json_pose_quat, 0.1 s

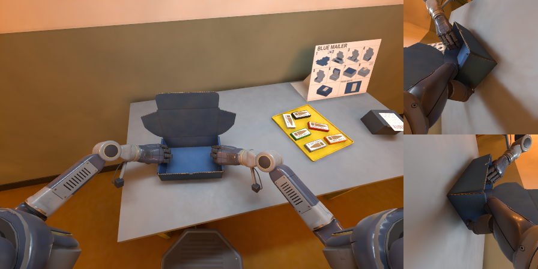R 460 -89 29, 62 8 -78, -5 100 6, 6, tips 17 47 122, 21 68 125, 4 69 125, -12 69 122, -27 87 110. L 444 183 26, 41 -4 -91, -1 100 -5, 13, tips 16 -49 119, 21 -76 125, 5 -76 124, -12 -75 121, -27 -77 109. Base. Head 0 53. Camera 106 1 656, 61 0 -80, 0 -100 0
{"right": {"position": [0.460, -0.089, 0.029], "rotation": [0.327, -0.016, 0.944, 0.038], "gripper": 0.006, "thumb": [0.017, 0.047, 0.122], "index": [0.021, 0.068, 0.125], "middle": [0.004, 0.069, 0.125], "ring": [-0.012, 0.069, 0.122], "little": [-0.027, 0.087, 0.110]}, "left": {"position": [0.444, 0.183, 0.026], "rotation": [0.208, -0.010, 0.978, -0.024], "gripper": 0.013, "thumb": [0.016, -0.049, 0.119], "index": [0.021, -0.076, 0.125], "middle": [0.005, -0.076, 0.124], "ring": [-0.012, -0.075, 0.121], "little": [-0.027, -0.077, 0.109]}, "base": [0.000, 0.000, 0.000], "head": [0.001, 0.920]}

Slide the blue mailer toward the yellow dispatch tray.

{"right": {"position": [0.461, -0.090, 0.020], "rotation": [0.349, -0.024, 0.936, 0.032], "gripper": 0.000, "thumb": [0.016, 0.052, 0.120], "index": [0.020, 0.065, 0.123], "middle": [0.004, 0.067, 0.125], "ring": [-0.012, 0.068, 0.121], "little": [-0.028, 0.089, 0.109]}, "left": {"position": [0.446, 0.185, 0.026], "rotation": [0.209, -0.013, 0.978, -0.021], "gripper": 0.000, "thumb": [0.018, -0.065, 0.110], "index": [0.021, -0.061, 0.122], "middle": [0.005, -0.068, 0.122], "ring": [-0.012, -0.070, 0.120], "little": [-0.027, -0.074, 0.109]}}
